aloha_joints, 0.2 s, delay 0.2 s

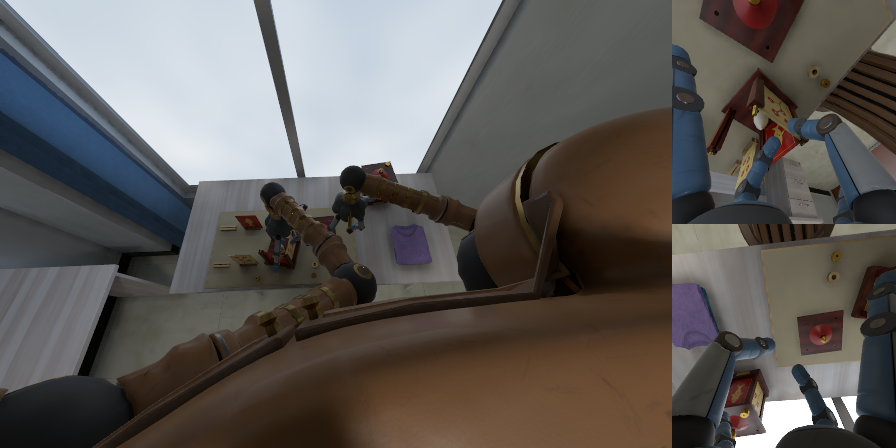R joints 76 45 -114 122 41 -97 30, 469 -220 1010, 0 0 -100, 93 37 0, 42, tips 0 -31 179, 142 0 161, 0 31 179, -146 0 158. L joints -82 52 106 95 -58 -89 40, 503 48 942, -18 8 -98, -47 -88 2, 22, tips 0 20 179, 144 0 159, 0 -21 179, -146 0 158. Torso joints 623. Camera 94 -26 1846, 41 -15 -90, -35 -94 0
[-1.433, 0.901, 1.856, 1.660, -1.006, -1.547, 0.703, 0.11, 0.000, 0.020, 0.179, 0.144, 0.000, 0.159, 0.000, -0.021, 0.179, -0.146, 0.000, 0.158, 1.329, 0.784, -1.986, 2.121, 0.709, -1.697, 0.527, 0.21, 0.000, -0.031, 0.179, 0.142, 0.000, 0.161, 0.000, 0.031, 0.179, -0.146, 0.000, 0.158, 0.623]

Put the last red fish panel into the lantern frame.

[-1.410, 0.953, 1.812, 1.740, -1.057, -1.623, 0.723, 0.11, 0.000, 0.021, 0.179, 0.146, 0.000, 0.157, 0.000, -0.021, 0.179, -0.145, 0.000, 0.157, 1.328, 0.784, -1.985, 2.120, 0.709, -1.697, 0.527, 0.21, 0.000, -0.030, 0.178, 0.145, 0.000, 0.158, 0.000, 0.030, 0.178, -0.146, 0.000, 0.158, 0.623]
